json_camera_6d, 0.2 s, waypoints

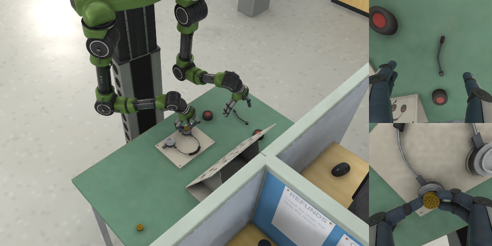R 13 33 1897, 0 67 74, -97 16 -15, 23, tips 0 -20 128, 12 19 130, -12 19 130. L 284 -74 1914, 0 67 74, 91 -31 29, 126, tips 0 75 145, 12 -74 147, -12 -74 147. Base. Camera 2307, 0 -67 -74
{"right": {"position": [0.013, 0.033, 1.897], "rotation": [0.224, 0.722, -0.655, -0.975, 0.163, -0.153], "gripper": 0.023, "thumb": [0.000, -0.020, 0.128], "index": [0.012, 0.019, 0.130], "middle": [-0.012, 0.019, 0.130]}, "left": {"position": [0.284, -0.074, 1.914], "rotation": [-0.424, -0.670, 0.610, 0.906, -0.313, 0.286], "gripper": 0.126, "thumb": [0.000, 0.075, 0.145], "index": [0.012, -0.074, 0.147], "middle": [-0.012, -0.074, 0.147]}, "base": [0.000, 0.000, 0.000]}

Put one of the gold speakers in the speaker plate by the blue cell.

{"right": {"position": [0.013, 0.033, 1.898], "rotation": [0.224, 0.722, -0.654, -0.975, 0.164, -0.153], "gripper": 0.026, "thumb": [0.000, -0.023, 0.128], "index": [0.012, 0.022, 0.130], "middle": [-0.012, 0.022, 0.130]}, "left": {"position": [0.285, -0.073, 1.914], "rotation": [-0.424, -0.670, 0.610, 0.906, -0.313, 0.286], "gripper": 0.126, "thumb": [0.000, 0.075, 0.145], "index": [0.012, -0.074, 0.147], "middle": [-0.012, -0.074, 0.147]}, "base": [0.000, 0.000, 0.000]}
